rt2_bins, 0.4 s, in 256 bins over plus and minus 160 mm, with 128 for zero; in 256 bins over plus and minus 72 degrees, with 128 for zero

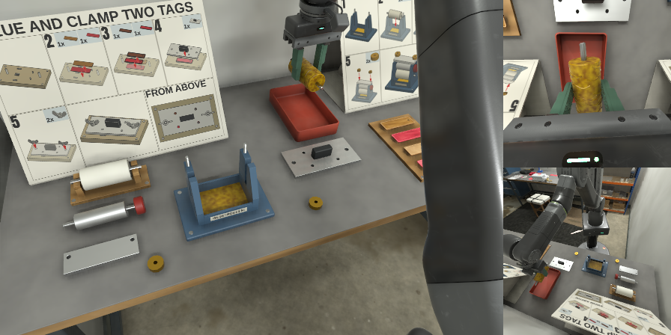R 628 -359 137, 0 1 -100, 29 96 1, 43. Base. Camera 210 187 535, 50 -47 -72, -66 -75 2

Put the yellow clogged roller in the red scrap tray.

0 132 119 80 127 128 122 179 128 128 128
